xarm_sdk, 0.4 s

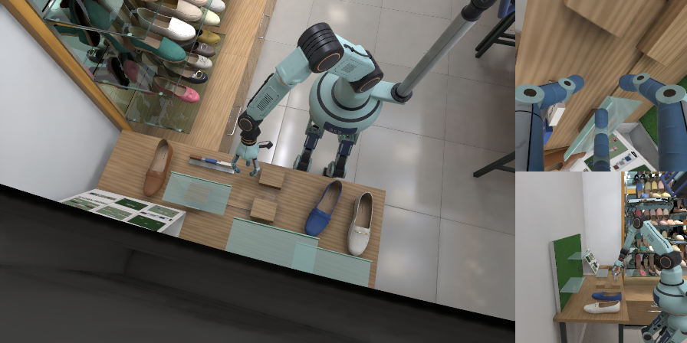R 376 -359 100, 42 0 -91, 91 -1 42, 47, tips 0 -31 147, 28 16 147, -27 16 146. Base. Camera 797 -191 1291, -33 -9 -94, -24 97 -1
arm.set_servo_cartesian([375.7, -358.5, 99.6, 155.3, -0.1, 89.2])
arm.set_gripper_position(283)
arm.move_thumb(0.0, -31.2, 146.6)
arm.move_index(27.6, 16.0, 146.7)
arm.move_middle(-27.3, 16.3, 146.3)
base.move(0.0, 0.0, 0.0)

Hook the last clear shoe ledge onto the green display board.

arm.set_servo_cartesian([375.7, -358.5, 99.7, 155.4, -0.1, 89.2])
arm.set_gripper_position(284)
arm.move_index(27.9, 16.7, 146.9)
arm.move_middle(-27.3, 15.9, 146.7)
base.move(5.9, -17.6, 0.0)
